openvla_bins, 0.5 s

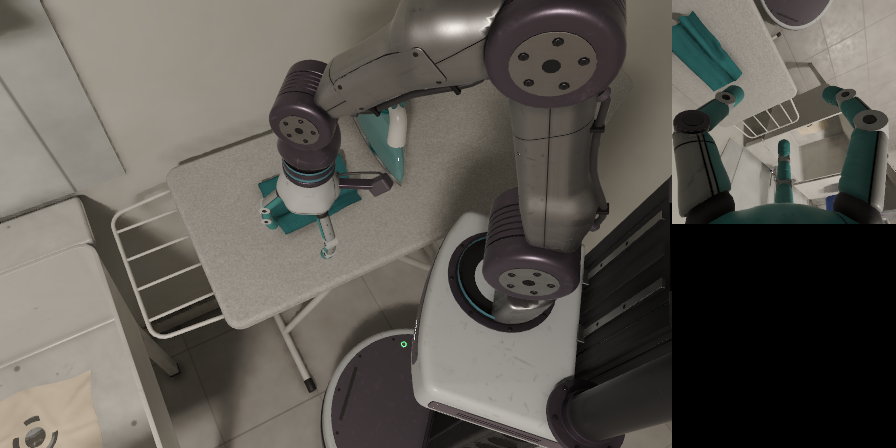R -36 -1 706, -5 50 87, -50 74 -45, 82, tips 0 -49 123, 41 24 123, -41 24 123. Camera 1782, 6 -49 -87

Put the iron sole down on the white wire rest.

154 67 187 124 150 162 168 128 130 128 128 129 128 128 129 128
